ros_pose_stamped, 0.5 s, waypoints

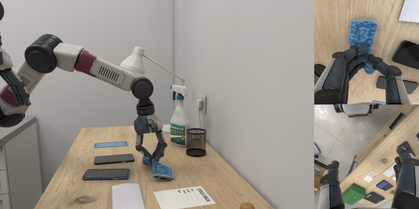R 453 85 1155, 0 0 -100, 0 100 0, 126, tips 0 -75 145, 23 74 147, 0 74 147, -23 74 147. L 668 474 942, 9 10 -99, -64 -76 -13, 3, tips 0 11 144, 23 -9 146, 0 -9 147, -23 -9 147. Camera 1217 -204 1261, -61 78 -16, 79 61 -1
right_pose: {position: {x: 0.4526, y: 0.0847, z: 1.1551}, orientation: {x: 0.000, y: -1.000, z: 0.001, w: 0.001}}
right_gripper: {position: 0.1261}
right_thumb: {thumb_x: 0.0000, thumb_y: -0.0753, thumb_z: 0.1451}
right_index: {index_x: 0.0230, index_y: 0.0736, index_z: 0.1467}
right_middle: {middle_x: 0.0000, middle_y: 0.0736, middle_z: 0.1467}
right_ring: {ring_x: -0.0230, ring_y: 0.0736, ring_z: 0.1467}
left_pose: {position: {x: 0.6676, y: 0.4736, z: 0.9423}, orientation: {x: -0.937, y: 0.344, z: -0.027, w: 0.062}}
left_gripper: {position: 0.0028}
left_thumb: {thumb_x: 0.0000, thumb_y: 0.0112, thumb_z: 0.1444}
left_index: {index_x: 0.0230, index_y: -0.0087, index_z: 0.1462}
left_middle: {middle_x: 0.0000, middle_y: -0.0094, middle_z: 0.1472}
left_ring: {ring_x: -0.0230, ring_y: -0.0091, ring_z: 0.1467}

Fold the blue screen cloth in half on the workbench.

right_pose: {position: {x: 0.4524, y: 0.0851, z: 1.1551}, orientation: {x: 0.000, y: -1.000, z: 0.000, w: 0.000}}
left_pose: {position: {x: 0.6437, y: 0.4482, z: 0.9069}, orientation: {x: -0.907, y: 0.332, z: -0.089, w: 0.243}}
left_gripper: {position: 0.0008}
left_thumb: {thumb_x: 0.0000, thumb_y: 0.0111, thumb_z: 0.1441}
left_index: {index_x: 0.0230, index_y: -0.0088, index_z: 0.1462}
left_middle: {middle_x: 0.0000, middle_y: -0.0072, middle_z: 0.1460}
left_ring: {ring_x: -0.0230, ring_y: -0.0091, ring_z: 0.1468}
